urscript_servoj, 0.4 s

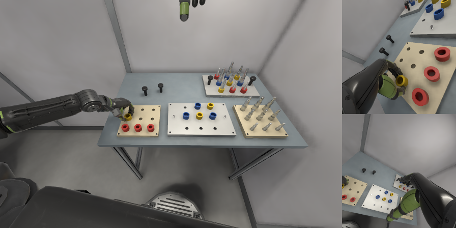R joints 140 7 -88 76 -79 97 -110, 425 43 495, 0 0 -100, 100 0 0, 96, tips 15 -12 123, 21 106 124, 4 106 125, -13 107 122, -28 104 102. L joints 64 76 -82 115 58 -43 31, 454 310 41, 1 0 -100, -95 32 -1, 29, tips 16 -23 124, 23 -69 125, 6 -67 125, -10 -40 66, -21 -39 59. Torso joints 438. Base. Camera 98 17 552, 62 11 -77, 18 -98 0
servoj([2.4359, 0.1290, -1.5295, 1.3268, -1.3756, 1.6889, -1.9270]) # right
rq_move(0) # right
set_thumb([0.015, -0.012, 0.123]) # right
set_index([0.021, 0.106, 0.124]) # right
set_middle([0.004, 0.106, 0.125]) # right
set_ring([-0.013, 0.107, 0.122]) # right
set_little([-0.028, 0.104, 0.102]) # right
servoj([1.1209, 1.3332, -1.4357, 2.0083, 1.0131, -0.7490, 0.5389]) # left
rq_move(177) # left
set_thumb([0.016, -0.023, 0.124]) # left
set_index([0.023, -0.069, 0.125]) # left
set_middle([0.006, -0.067, 0.125]) # left
set_ring([-0.010, -0.040, 0.066]) # left
set_little([-0.021, -0.039, 0.059]) # left
set_torso([0.438])
set_base([0.000, 0.000, 0.0000])

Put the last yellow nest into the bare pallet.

servoj([2.4356, 0.1299, -1.5296, 1.3272, -1.3757, 1.6887, -1.9273]) # right
servoj([1.1799, 1.3255, -1.3853, 2.0661, 1.0607, -0.8609, 0.5559]) # left
rq_move(222) # left
set_thumb([0.017, -0.038, 0.121]) # left
set_index([0.022, -0.062, 0.123]) # left
set_middle([0.006, -0.059, 0.122]) # left
set_ring([-0.010, -0.040, 0.061]) # left
set_little([-0.020, -0.039, 0.055]) # left
set_base([0.000, 0.000, -0.0002])
